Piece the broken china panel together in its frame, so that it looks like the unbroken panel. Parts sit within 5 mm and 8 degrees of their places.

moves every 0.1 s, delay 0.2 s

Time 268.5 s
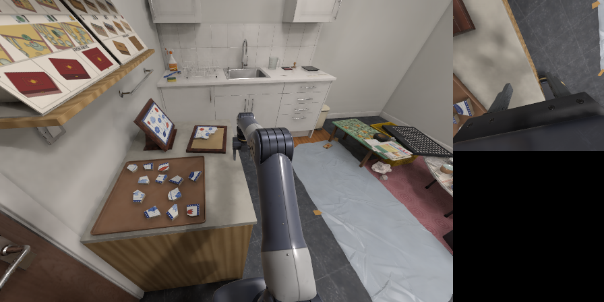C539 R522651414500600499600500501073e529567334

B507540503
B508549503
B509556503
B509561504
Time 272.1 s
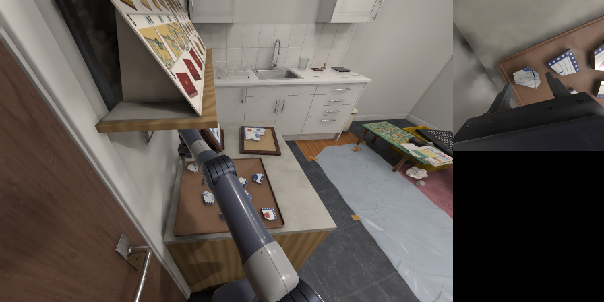C539 R455661412501600499600499500073e495597338

hold
hold
hold
hold
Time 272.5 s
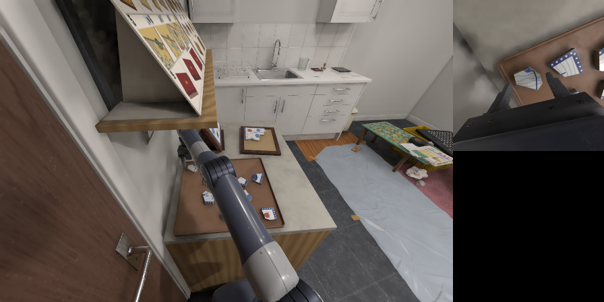C539 R455662412501600499600499500073e495597338

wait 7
R502499499
hold
hold
hold
R501499499500500500495
R501500499
R501502498
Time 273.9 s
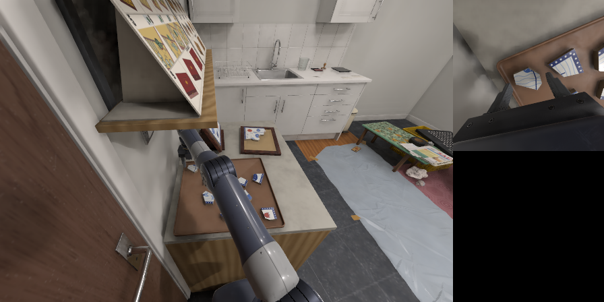C539 R455662412501600499600499500072e495596338

R501504498
R501504498
R501505498
R500504498
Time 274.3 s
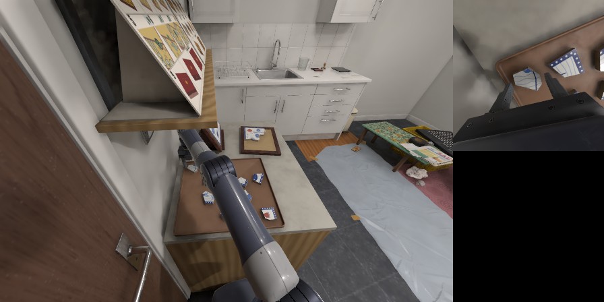C539 R455663411501600499600499500068e495596338

R501504499
R501503499
R502501499
hold
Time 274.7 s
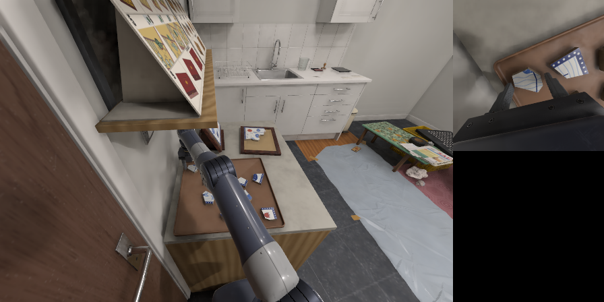C539 R455665411501600499600499500068e495596338

R501499499
hold
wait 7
R501499499500500501478
hold
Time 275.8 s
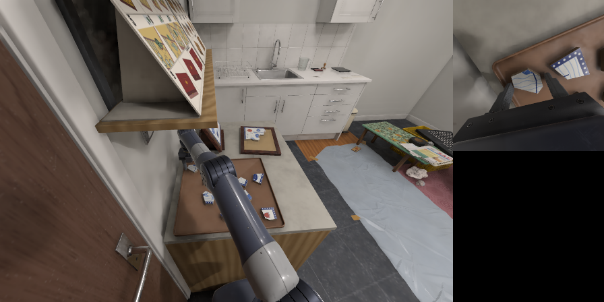C539 R455666411501600499600499500068e495596337

hold
hold
hold
hold
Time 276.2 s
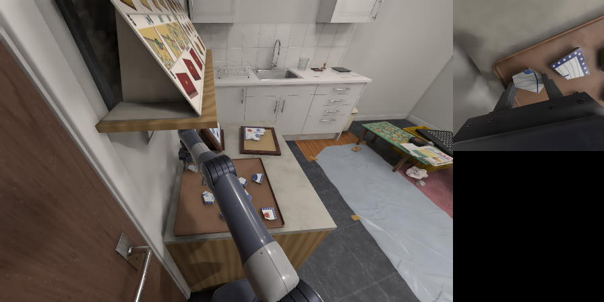C539 R455666411500600499600500500056e495595337

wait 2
R501498499
hold
R502495500
R502492500
R502488499
R503483499
R508480500
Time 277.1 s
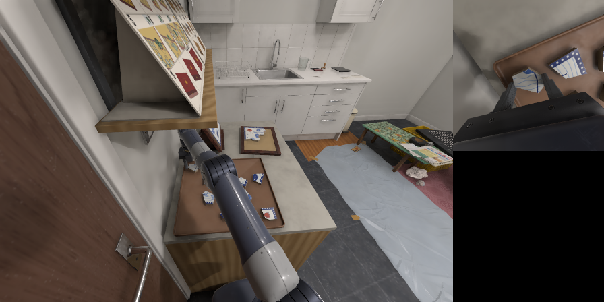C539 R456663411500600499600500500056e496594337

R517480500
R528483500500499500500
R540486500
R546490500
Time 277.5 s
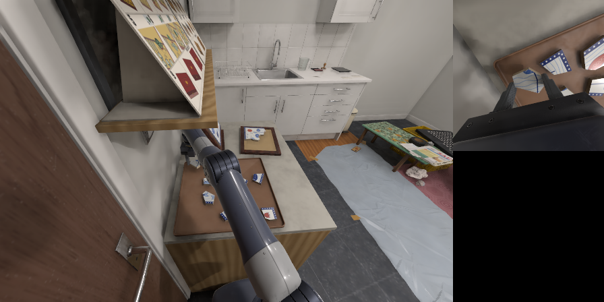C539 R463655411500600499600500500056e500586336

R547493501
R547496501
R547498501500499499500
R546498501
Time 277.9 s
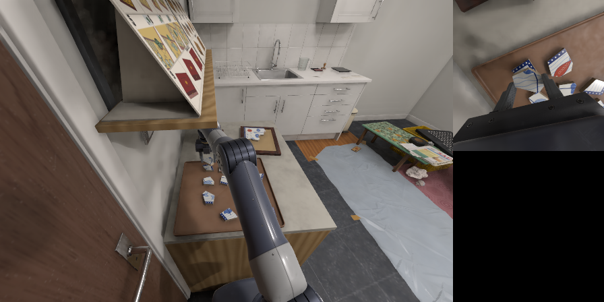C539 R483653412500600499600500501056e511575334

R546498501
R547497500
R547496499
R544497499500499500500
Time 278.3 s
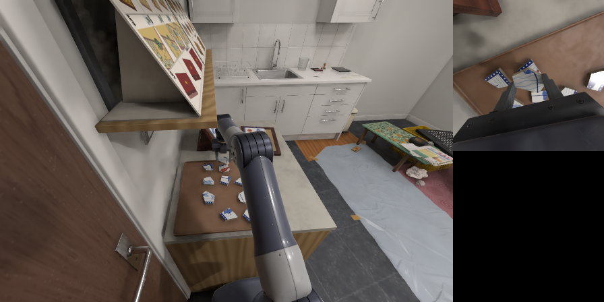C539 R503652413500600499600500502056e521569334

R540497501
R532498501
R521497500
R512497500
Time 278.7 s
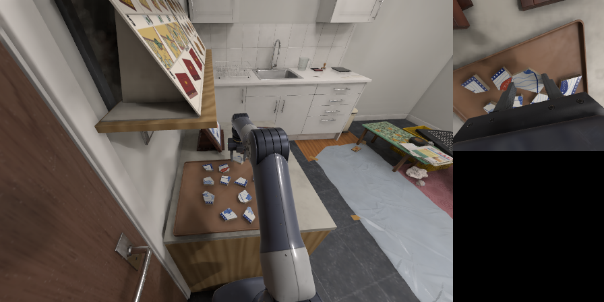C539 R520651413500600499600500503056e529567333

hold
hold
R500499499
hold
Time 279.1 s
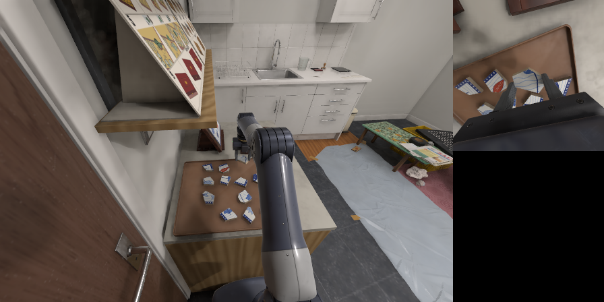C539 R523651413500600499600500503056e530567333

B500498500
B498491500
B497480499
B495469499
B493459499
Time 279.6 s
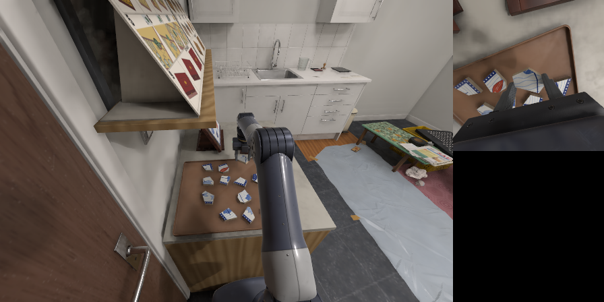C539 R523651413501600499600499503056e533567333

B492450498
B491444498
B490439498
B489436498
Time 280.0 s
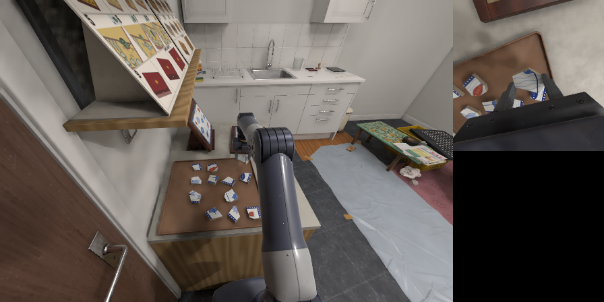C539 R523651413500600499600500503056e534567333

B489435498
B489437498
B490441498
B491445498
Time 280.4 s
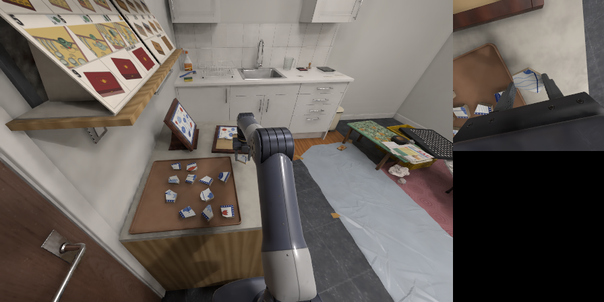C539 R523651413500600499600500503056e533567333

B492452498
B493461499
B495471499
R499499499 B497482499
